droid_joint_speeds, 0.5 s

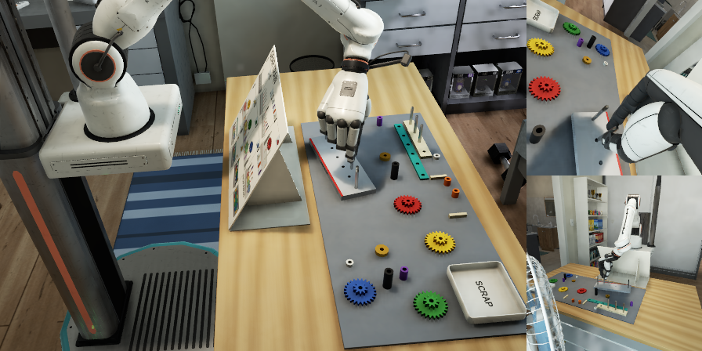R joints -9 45 89 -60 87 116, 618 -50 93, -1 -4 -100, -41 -91 5, 0, tips 22 54 176, 23 79 177, 9 65 89, -15 60 80, -31 59 72. Torso joints 586. Base. Camera 427 -1044 842, -2 78 -63, 100 -3 -7

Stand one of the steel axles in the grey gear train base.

[0.00, 0.03, 0.01, 0.01, -0.03, 0.06, 1.00, 0.000, 0.000, 0.000, 0.000, 0.000, 0.000, 0.000, 0.000, 0.000, 0.000, 0.000, 0.000, 0.000, 0.000, 0.000, 0.000, 0.000, 0.000, 0.000]
